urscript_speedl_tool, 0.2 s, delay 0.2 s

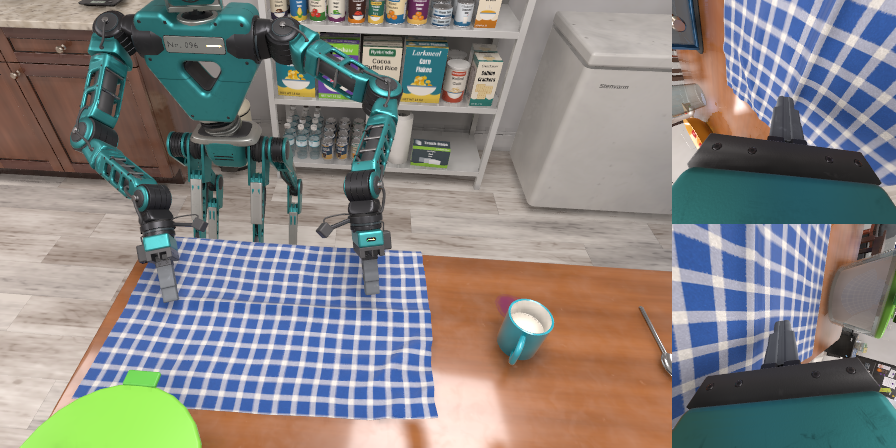R -338 718 538, 23 62 -75, 19 -79 -59, 0. L 77 699 545, 10 79 -60, -10 61 79, 0. Camera 761, 0 69 72, 100 -1 0

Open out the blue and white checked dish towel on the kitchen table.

speedl(in_tool([0.000, -0.049, 0.039, 0.00, 0.00, 0.00]), a=5) # right
rq_move(255) # right
speedl(in_tool([0.038, 0.023, 0.094, 0.05, 0.01, -0.03]), a=5) # left
rq_move(255) # left
